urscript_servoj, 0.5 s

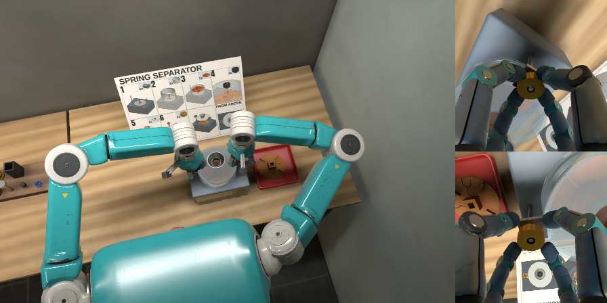R joints 77 69 -49 127 -77 101 -138, 360 -239 162, 0 0 -100, 82 57 0, 35, tips 0 -24 123, 24 0 123, 0 24 123, -24 0 123. L joints 123 18 -90 87 -60 75 167, 360 -79 162, 0 0 -100, 19 98 1, 20, tips 0 16 123, 17 0 122, 0 -17 122, -17 0 122. Torso joints 353. Base. Camera -77 -110 1246, 39 -8 -92, -21 -98 -1
servoj([1.3501, 1.2001, -0.8588, 2.2174, -1.3381, 1.7702, -2.4129]) # right
rq_move(185) # right
set_thumb([0.000, -0.024, 0.123]) # right
set_index([0.024, 0.000, 0.123]) # right
set_middle([0.000, 0.024, 0.123]) # right
set_ring([-0.024, 0.000, 0.123]) # right
servoj([2.1539, 0.3180, -1.5760, 1.5265, -1.0420, 1.3026, 2.9165]) # left
rq_move(215) # left
set_thumb([0.000, 0.016, 0.123]) # left
set_index([0.017, 0.000, 0.122]) # left
set_middle([0.000, -0.017, 0.122]) # left
set_ring([-0.017, 0.000, 0.122]) # left
set_torso([0.353])
set_base([0.000, 0.000, 0.0000])

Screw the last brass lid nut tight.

servoj([1.3360, 1.1931, -0.8449, 2.2140, -1.3425, 1.7790, -2.6683]) # right
set_thumb([0.000, -0.023, 0.123]) # right
servoj([2.1520, 0.3185, -1.5772, 1.5293, -1.0439, 1.2992, 2.9177]) # left
rq_move(245) # left
set_thumb([0.000, -0.004, 0.112]) # left
set_index([-0.010, -0.004, 0.105]) # left
set_middle([0.002, 0.014, 0.100]) # left
set_ring([0.011, -0.003, 0.103]) # left
